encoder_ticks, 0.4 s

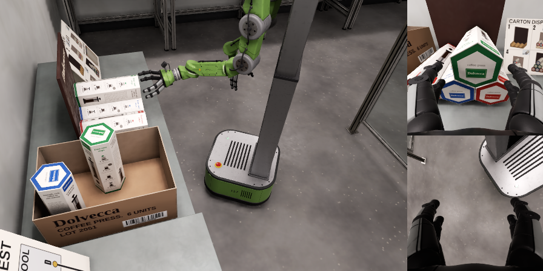R joints 26 -21 17 50 5 -77 -49, 125 -293 630, -39 -10 -92, 52 79 -31, 126, tips 18 -74 147, 18 74 147, -18 74 147, -18 -74 147. L joints -14 -9 0 77 72 55 4, 531 274 890, 81 55 -21, 57 -82 1, 121, tips 19 68 147, 18 -68 147, -18 -69 147, -18 69 147. Torso joints 841. Base. Camera -63 1390 1821, 17 -68 -72, -96 -29 5
2345,1810,2242,2613,2102,1175,1492,126,18,-74,147,18,74,147,-18,74,147,-18,-74,147,1889,1947,2051,2925,2870,2671,2093,121,19,68,147,18,-68,147,-18,-69,147,-18,69,147,841,0,0,2048

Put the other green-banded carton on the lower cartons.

2345,1810,2242,2613,2103,1175,1491,126,18,-74,147,18,74,147,-18,74,147,-18,-74,147,1821,1856,2103,3058,2984,2851,2031,120,19,69,146,18,-68,147,-18,-68,147,-18,68,147,841,0,0,2048
